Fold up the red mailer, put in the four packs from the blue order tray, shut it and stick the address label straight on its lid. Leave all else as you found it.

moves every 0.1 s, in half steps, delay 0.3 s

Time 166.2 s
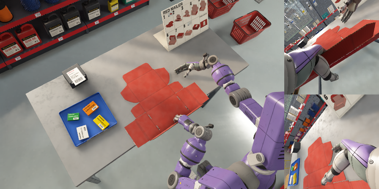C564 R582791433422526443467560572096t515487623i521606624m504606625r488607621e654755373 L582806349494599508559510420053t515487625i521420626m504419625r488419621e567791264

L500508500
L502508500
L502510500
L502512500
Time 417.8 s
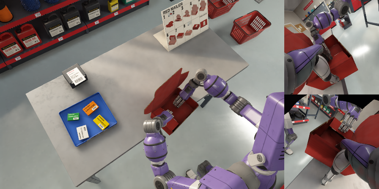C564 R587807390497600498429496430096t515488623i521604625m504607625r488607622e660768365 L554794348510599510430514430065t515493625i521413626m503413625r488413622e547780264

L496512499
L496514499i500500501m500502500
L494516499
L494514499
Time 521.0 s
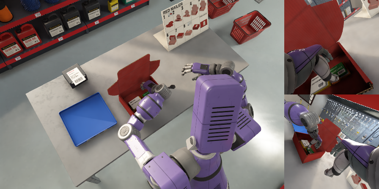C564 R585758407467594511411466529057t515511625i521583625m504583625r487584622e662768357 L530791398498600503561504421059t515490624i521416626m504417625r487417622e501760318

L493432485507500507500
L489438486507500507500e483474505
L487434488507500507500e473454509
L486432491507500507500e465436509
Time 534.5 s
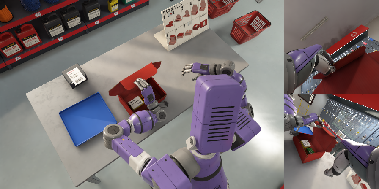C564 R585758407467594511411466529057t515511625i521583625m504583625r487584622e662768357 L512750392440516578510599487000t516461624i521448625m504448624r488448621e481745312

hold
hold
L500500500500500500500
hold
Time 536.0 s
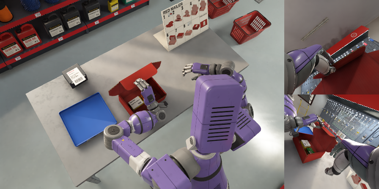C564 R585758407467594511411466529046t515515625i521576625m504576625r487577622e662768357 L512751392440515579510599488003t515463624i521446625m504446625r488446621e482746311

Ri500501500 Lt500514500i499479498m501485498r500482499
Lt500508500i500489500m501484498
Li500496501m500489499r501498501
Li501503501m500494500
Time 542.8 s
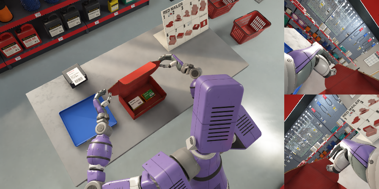C564 R545764434402518488487500599028t515525624i521568625m504569626r487570622e619789352 L468764378546517587589500454018t516467623i521435625m504434625r488431622e468754251

R493500495 L505500505
L503500504
hold
R500500500
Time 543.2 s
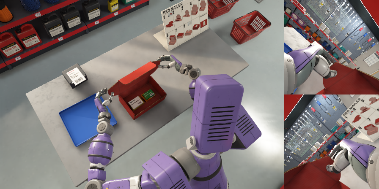C564 R543764433402517487487500599029t515525624i521569625m504569626r487570622e617789351 L469764380546517587589500454029t515475625i521431625m504431625r488431622e468754253

hold
Rt500504500i500497500m500495499r500496500 Lt500494500i500505500m500504500r500505500
Rt500505500r500495500
Ri500496500m500495500r500495500 Lt500494500i500506500m500505500r500506500
Rt500504500i500496500m500496500r500495500 Lt500495500i500506500m500505500r500506500
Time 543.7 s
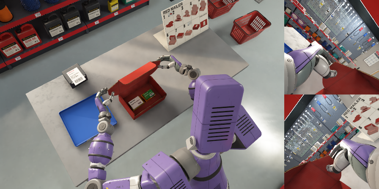C564 R543764432402517487487500599028t515525624i521568625m504569626r487570622e617790351 L470764380546517587589500453029t515475625i521431626m504431625r488431622e468755253

Rt500503500i500496500m500496500r500495500 Lt500495500i500506500m500505500r500506500
Rt500503500i500496500m500495500r500495500 Lt500495500i500506500m500505500r500506500
Rt500504500i500496500m500496500r500495500 Lt500495500i500506500m500505500r500506500
Rt500504500i500496500m500495500r500495500 Lt500495500i500506500m500505500r500506500
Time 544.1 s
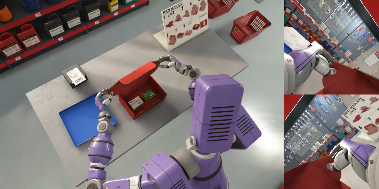C564 R543764432402517487487500599017t515531624i521563625m504562625r487563622e617790351 L470764380546517587589500453014t515467625i521439626m504438625r488439622e468755253

Rt500504500i500496500m500495500r500495500 Lt500495500i500506500m500505500r500501499
Rt500504500i500496500m500495500r500494500 L502500500t500500499m500505500r500500499
Rt500504500i500496500m500495500r500495500 L502500500i500502499m500505500
Rt500499500i500496500r500499499 Lt500490497i499507498m500501499r500501500
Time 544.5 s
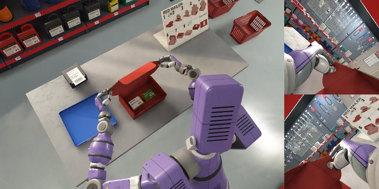C564 R543764432402517487487500599007t515535624i521558625m504556625r487557622e617790351 L470764380546517587589500453003t515463625i521446626m504444625r487444623e468754253

Ri500495500m500500499 Lt501481495i499509497m500501499r500502499
Rt500505499i500499500m500499499r501498499 Lt502476492i499512495m500503497r500503499
Rt501513496i499497498m500497498r501499500 Li499514494
Rt501518494i499493496m501494498r501498499 Lt502479492
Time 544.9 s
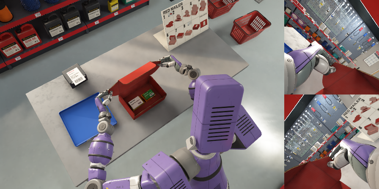C564 R543764432402517487487500599002t515536625i521554625m504552626r487554622e617789351 L470764380546517587588500453001t515463625i521448626m504447625r487444622e468754253

R500500500t501518493i499491496m501493497r500497499 Li499512495
Re491502498 Lm501505498
Rr500497499
Rr501496498
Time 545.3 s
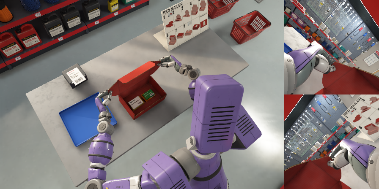C564 R543764432402517487487500599000t516539624i521553625m504552625r488553622e617790351 L470764380546517587588499453000t515460625i521449626m504446625r487445621e468754253

hold
hold
Rt501516494r500497499e515498503
Re552490514 Lt502481493i498511496m500504498
Re581478527
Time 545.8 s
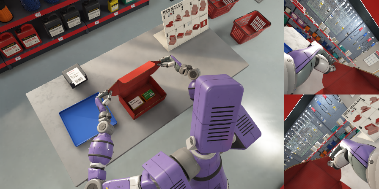C564 R543764432402518487487500599000t516539624i521552625m504552625r488553621e616790351 L470764380546517587588499453000t515460625i522449626m505446625r487445621e468754253

Rt501515495i500493497e590468531 Lt502482493r501502499
Re586460534 Li498512495
Rt501514495e581454537
Re575446538 Li498511495r500501500
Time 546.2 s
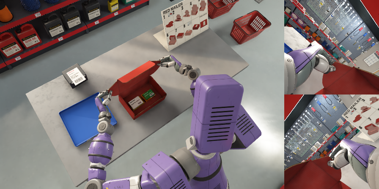C564 R542764432402518487487500599000t516539624i521552625m504552625r487553622e625788354 L470764380546517587588499453000t515460625i522448626m505446625r487445621e468754253

Re565442538
Re556440538
Re546442536
Re537444531 Lt502483494i500511496r500503499
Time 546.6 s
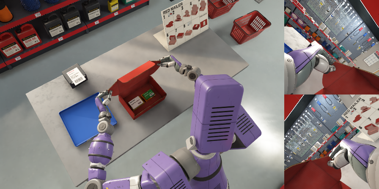C564 R543764432402518487487500599000t516539624i521553625m504552625r487553621e642778362 L470764380546517587588500453000t515460625i521448626m505446625r488445621e468755253

Re528448527
Re521456522
Re516464519
Ri499494498e511468516
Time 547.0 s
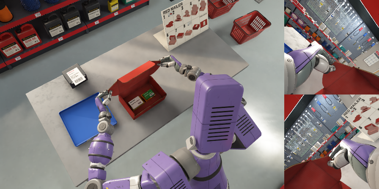C564 R543764432402517487487500599000t516539624i521552625m504552625r487552621e652766369 L470764380546518587588500453000t515460625i521448626m505446625r487445622e468755253

R500500500500500500500e509472515
Re506476511
R502500498500502500500 L502500498500498502500
R501500496500506500500 L503498495500494502500
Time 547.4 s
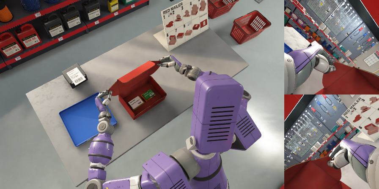C564 R543764432402517487487500599000t516539624i521553625m504552625r487553622e655758373 L470764380546517587588500453000t515460625i522448626m505446625r487445622e468755253

R500500490500510500500 L507500495500488500500
R502498487500512500500e495538475 L511500492500486500500
R504500487500512500500 L512500489500486500500e519530494
R504500487500512500500 L513500491500486500500
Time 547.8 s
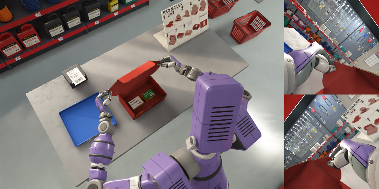C564 R543764432402517490490500599000t516539624i521553625m504552625r487553622e655758373 L470764380544518588590500456000t516460625i522448626m505446625r487445622e469755253

R504500489498512500500 L511500492502486500500
R504500489498512500500 L511500492502488502500
R504500487500510500500 L513502493500488500500e518528500
R504500487500510500500 L513502493500488500500
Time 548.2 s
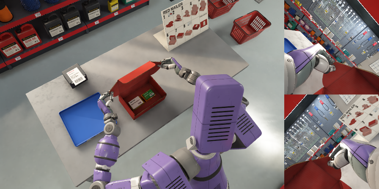C564 R544764430402518499499499600000t516539624i521553625m504552625r487553622e654765368 L472764378534518592594500465000t516460625i522448626m505446625r487445622e472760252

R502500487500510502500 L513502493500490500500
R500502488500510502500 L513502493500490500500
R500502488500510500500 L513502493500490498500
R502502487498510500500i500495497m500493496r501496498 L513502493500490498500t501484494m500505497r501504498
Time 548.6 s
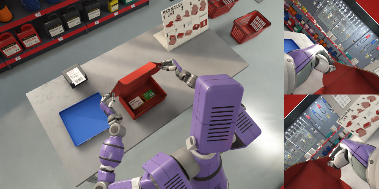C564 R544764428402518506506499600000t515539624i521552625m504552625r487553622e652772362 L474764377526517595596501473000t516460625i522448626m505446625r487445622e476766252

R500502488498510500500 L513502495500490500500
R500500488500510500500 L513502495500490500500
R500500488500512500500 L513502495500490500500
R497500486498512500500 L513502495500490500500
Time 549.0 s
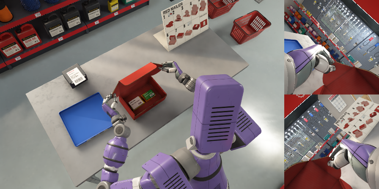C564 R545764426402517514514499599000t515539624i521552624m504552625r487554622e649778357 L476764375519517597598501480000t515460625i522449626m504446625r487444622e478769252

R497500486498510500500 L516500497500490498500
R497500486500510500500i500496499 L518500496500488498500
R496500489500510500500 L518500498500488500500
R493500487498510500500 L516500501500490500500
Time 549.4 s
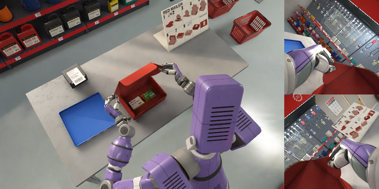C564 R545764424404517522522499598000t515539624i521553624m504552625r488554622e645783351 L478764374512517598599501488000t515460625i522449626m504446625r488445622e482773253

R493500487498510500500 L516500501500490500500
R493500487500508500500 L516500501500490500500
R493500487500508500500 L516502501500492500500
R491500487500508500500 L515502503500492500500
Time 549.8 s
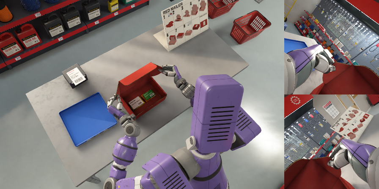C564 R545764421406517529529500596000t515539624i521553625m504552625r488553621e640787346 L481764374504517598600501496000t515460625i522448626m504446625r488446621e486777256

R489500488500508500500 L515500503500492500500
R489500488498508500500 L515500505500492500500t502484494r500501500
R490500490498508500500 L515500505500492500500
R490500490500506500500 L516500507500492500500
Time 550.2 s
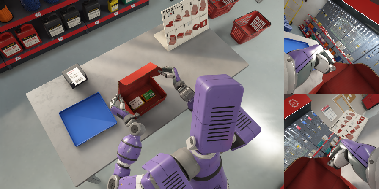C564 R544764419408517535535499594000t515539624i521553625m504552625r488552621e635790342 L483764374497517598600501503000t516460625i522448626m504446624r488446621e490781259

R488500490500506500500 L514500507500492500500
R488500490500506502500 L514500507500492500500
R488500490500506500500 L514500509500494500500
R488500492500506500500e483504495 L512500510498494500500
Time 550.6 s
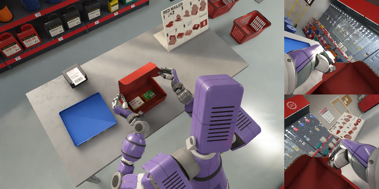C564 R543764418410518539540499592000t516539624i521553625m504552625r488552621e630793338 L486763374491517598600501509000t516460625i522448626m504447624r488447621e494784263

R488498492 L512500510498494500500i498512495m500503499
R489500494498504500500 L512500510500494500500
R491500494 L510502508500496500500
R493500495500502500500 L505502507
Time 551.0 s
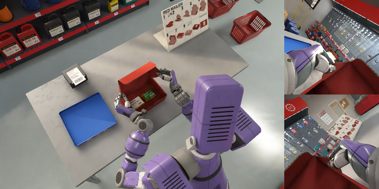C564 R541763416412517545545499589000t516539624i521553625m504552625r488551620e625794335 L488763375485518597599501515000t516460625i522448626m504447624r488447621e498786268

hold
R496500499m501493497r499500500
hold
L500500500500500500500
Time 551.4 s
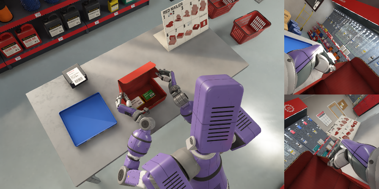C564 R540763415413518547548499588000t516539624i522553625m504552625r488551620e622795334 L489763376482517597598501518000t516460625i522448626m504447624r488447621e501788271

hold
hold
hold
L500500500500500500500
hold
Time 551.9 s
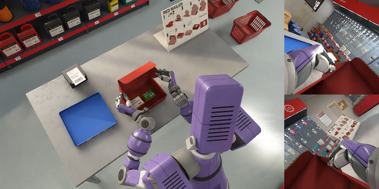C564 R540763415413518547548499588000t516539624i522553625m504552625r487551621e622795333 L489763376481517597598501519000t516460625i522448626m504447624r488447621e501788271

Lt500483493m500502499
hold
Rt500512495m500494497r501499500 Lt500486495i498510496
Rt500505498i500498499m500497499 Lt500494499i499504499m500501500
Rt500499500i500501500m500501500r500501500 Lt501500500i501500500m500499500
Rr499502500 Lt501501500i501499500r500499500
Rt500499500i500502500m500502500r499503500 Lt500502500i501495501m500498500r500497500
Rt500498500i500503500m500502500r500503500 Lt500501499i500496500m500497500r500496500
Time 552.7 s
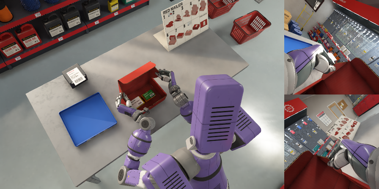C564 R540763415413518547547499588000t516538624i522553625m504552625r488551621e622795333 L489763376481517597598501519000t515461625i521448626m504447624r488447621e501788271

Rt500496500i500505500m500505500r500505500 Lt500504499i500494500m500495500r500495500
Rt500491500i500512500m500513500r500509500 Lt499508499i500486498m500490500r500491500
Rt500486500i500517500m501521500r500513501 Lt499513500i500479497m500486501r500487501
Rt499483500i499523499m501524499r500516501 Lt499515500i500472494m500486501r500485501
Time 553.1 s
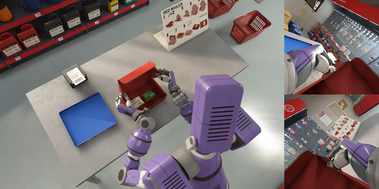C564 R540763415413518546547500588004t516536624i522556625m504554625r487553621e622795334 L489763376481517597598501519003t516463625i522447626m504445624r488445621e501788271

Ri499512500m500512500r500513501 Lt500514500i499477496m500485501r500489501
Ri500504501m499503501r501510500 Li499493501r500490500
Rt500498500i500498501m499498501r501511499 Lt500504500i500504503
Rm500498500r501506499 Li500507503m500500499
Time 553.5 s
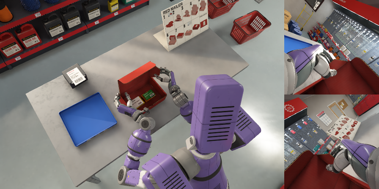C564 R540763415413518546547499588038t515522625i521575625m505576625r487568622e622795334 L489763376481517597598501519033t515476625i522426624m504430625r488430622e501788271

Rr500501500 Li500505501m500502500
Ri500499500r500497501
Lr500501500
Rr500498500
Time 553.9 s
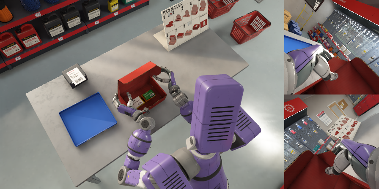C564 R540763415413518546547499588048t515516624i521579625m504579625r488582621e622795334 L489763376481517597598501519049t515484624i521420625m504421625r488421622e501788271

hold
hold
R510500498500496502500i500499500 L501498494500504500500
R522498498500492502500 L499496486500512500500
R533496504500486498500 L489496476498520498500
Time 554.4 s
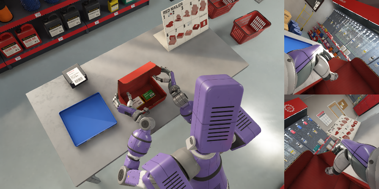C564 R540763415413518546547500588047t515516624i521578626m504578625r488579622e622795334 L489763376481517597598501519047t515484625i521422625m504422626r488421622e501788271

R541494510499478496500 L476494470496526499500
R538496517497472496500 L473494475494528501500
R533494520497468496500 L474496483494530501500e432444436
R525496522499468494500 L473498489496532501500
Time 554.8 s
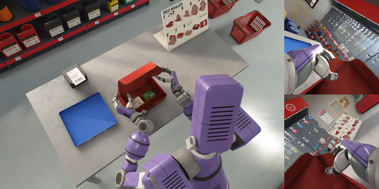C564 R544763415411517541542500591047t515516624i521578626m504578625r488578622e629793336 L488763373489518598599500511047t515484625i521422625m504422626r488421622e497786265

R519496525499468496500 L470498492496532501500
R513498526499468496500 L472500493496530501500
R512496528499470496500 L473496497496530501500
R507496527499470496500 L474498503496530501500
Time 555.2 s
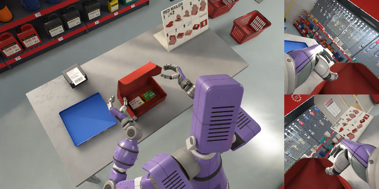C564 R550762418404521521521500598047t515516624i521577626m504578625r488578622e650782348 L484762369510521597599501489047t515484625i521422625m504422626r488421622e484775252

R503496526499468496500 L475496505496530501500
R500498520501472496500 L479498506496526501500
R499498515502478498500 L485498505498520500500
R496502509500480498500 L489498504498518500500
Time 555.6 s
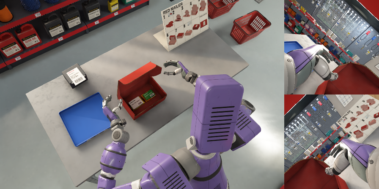C564 R552761423403523499499500600047t515516624i521577626m504578625r488578622e663763362 L479761368532524592595501467047t515484625i521422625m504422626r488421622e475762244

R498500511500484498500 L491498504498516502500
R498498511500488498500 L493498504498514502500
R497500507500490498500 L495500503498510500500
R504500507502492498500 L495498503498510500500
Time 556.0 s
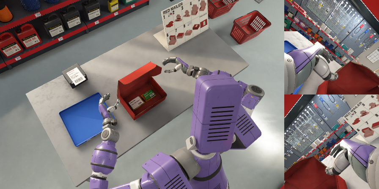C564 R551761425405525481480500598047t515516624i521577626m504578625r488578622e666743373 L476761369546526585588500452047t515484625i521422625m504422626r488421622e469752243

R504502507502492498500 L495500505498510500500
R501500506500490498500 L495500505500510502500
R497500507500488498500 L495500505498510502500
R495500507502486498500 L495500505498514500500
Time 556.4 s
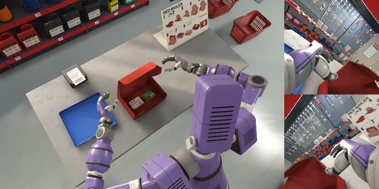C564 R552761427407525474473499596047t515516624i521577626m504578625r488578622e664730379 L475761370553527580583500445047t515484625i521422625m504422626r488421622e466747243

R494500509501482496500 L495498507498518500500
R492498512501480496500 L492498510498518502500
R493498514502480498500 L490498510498518502500
R494500511502480498500 L487500509498520502500
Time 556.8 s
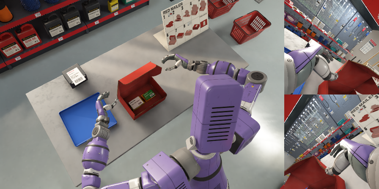C564 R552761428410527467465499594047t515516624i521577626m504578625r488578622e661725382 L474761371560528575578501438047t515484625i521422625m504422626r488421622e464741246

R494500509501478496500 L487498507496520503500
R492498512501476496500 L487498509496524503500
R489498516501472496500 L486500513496528503500
R485498517501470496500 L487502517495530503500
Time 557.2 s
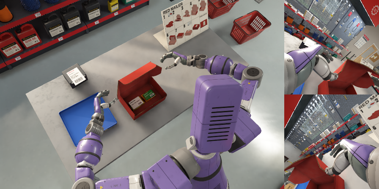C564 R550760430416529454452499588047t515516624i521577626m504578625r488578622e655722386 L473760373569529566569501427047t515484625i521422625m504422626r488421622e459727252

R483500516499470496500 L490502520494530501500
R478500513497470496500 L497500525494530499500
R473502507497470495500 L502500528494530499500
R473502505497474495500 L505502525494524499500
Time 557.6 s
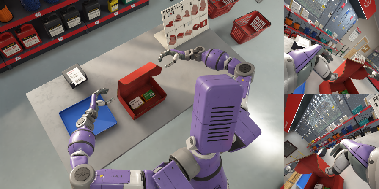C564 R549760433428532439435500576047t515516624i521577626m504578625r488578622e645721392 L470760374580532551554500416047t515484625i521422625m504422626r488421622e458716264

R478500502497482496500 L506504519496518499500
R488498500498490498500 L504500509
R496498499 L503498504
L502500500500500500500
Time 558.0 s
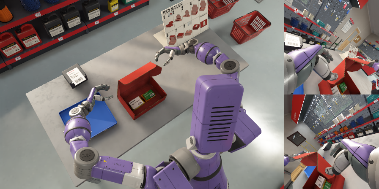C564 R544760434443533424421504561047t515516624i521577626m504578625r488578622e627723397 L470760379589533532535496406047t515484625i521422625m504422626r488421622e460714279

hold
hold
R498500498 L503500504
R495500493502500502500 L507500505
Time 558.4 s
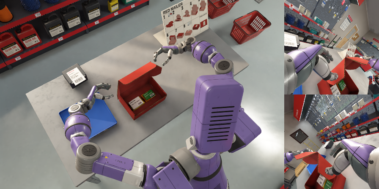C564 R543760434447532421418505557047t515516624i521577626m504578625r488578622e622724397 L471760380590533528531495405047t515484625i521422625m504422626r488421622e461714282

R492500491 L511498504
R492500491 L511498504
R490498492 L509498504502498500500
R490498492 L509500504
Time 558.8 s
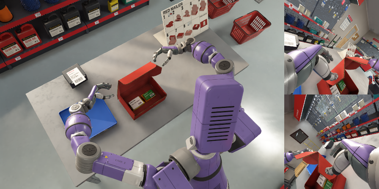C564 R542760433447533422418504557047t515516624i521577626m504578625r488578622e623723397 L472761381590533528531495405047t515484625i521422625m504422626r488421622e461714283

R492500491502500502500 L509500504
R493500493 L509500504500500502500
R492500491 L511500506
R492500491 L511500506
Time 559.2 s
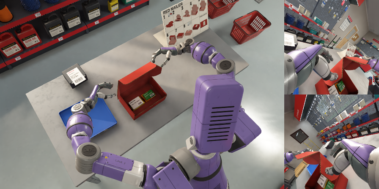C564 R540760431447533422418504557047t515516624i521577626m504578625r488578622e624723397 L474760382590532529532496405047t515484625i521422625m504422626r488421622e461714282

R493500493 L511498506
R493500493 L509500504500498500500
R492500491 L509500504
R492500491 L511500504
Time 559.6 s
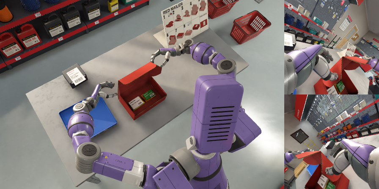C564 R539760429447533422418503557047t515516624i521577626m504578625r488578622e625722397 L476760383590533529532496405047t515484625i521422625m504422626r488421622e461714283

R492500491 L511500506
R492500491 L509500506
R492500489 L511502506
R492500489 L511502506
